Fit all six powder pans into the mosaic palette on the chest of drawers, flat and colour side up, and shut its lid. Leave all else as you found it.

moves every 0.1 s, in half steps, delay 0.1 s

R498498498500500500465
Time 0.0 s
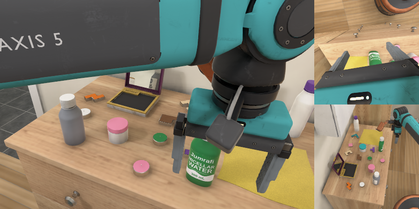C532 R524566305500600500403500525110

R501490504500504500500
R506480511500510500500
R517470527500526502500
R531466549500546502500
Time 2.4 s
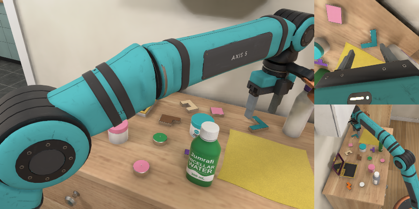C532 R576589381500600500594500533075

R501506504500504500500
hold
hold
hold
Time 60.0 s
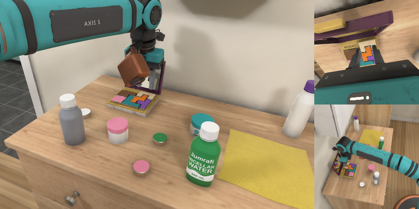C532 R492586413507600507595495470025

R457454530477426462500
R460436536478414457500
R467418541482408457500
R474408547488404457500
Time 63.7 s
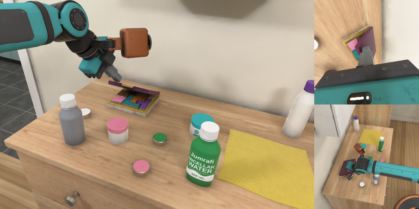C532 R471581406543580541531444577000

R490542477
R493536483
R494528489
R497524492
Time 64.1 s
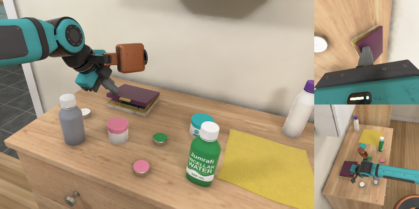C532 R470589402543580541531444577000

R497520494
hold
hold
hold
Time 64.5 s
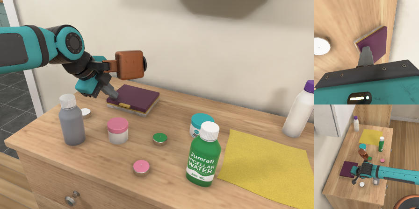C532 R470591402543580541531444577000

hold
R497486492
R494468487
R489442472
R482422458
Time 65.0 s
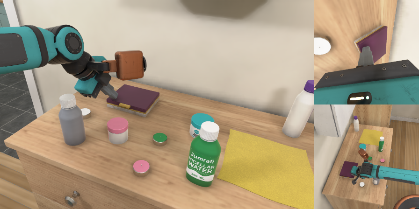C532 R469589401543580541531444577000

R475412443
R472412434
R474428438
R479446449
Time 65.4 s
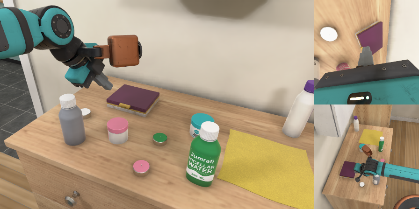C532 R466577393543580541531444577000

R488468468
R493482483
hold
hold
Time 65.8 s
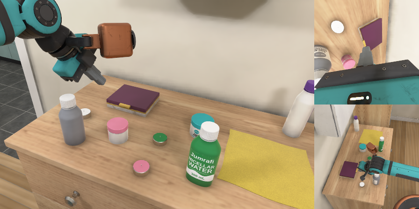C532 R464572388543580541531444577000

hold
hold
R500498498500500500540
R500498498500500500540
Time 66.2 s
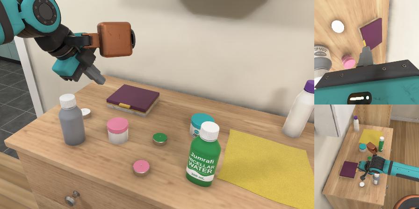C532 R464571388543581541531444577008

R500498498500500500540
R500498498500500500540
R500498498500500500530
hold
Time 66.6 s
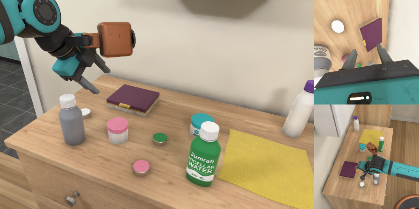C532 R464571388543581540531445577070

hold
hold
hold
hold
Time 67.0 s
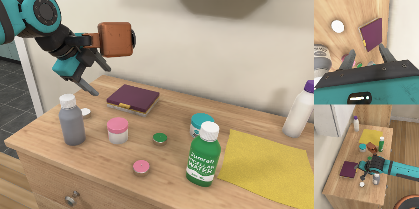C532 R464571388543581540531445577070

R499498496
hold
hold
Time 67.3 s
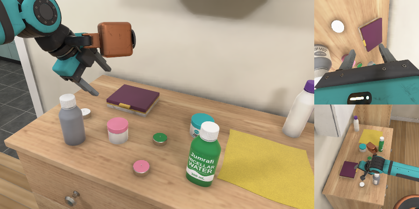C532 R464572388543581540531445577070

R500498498
done
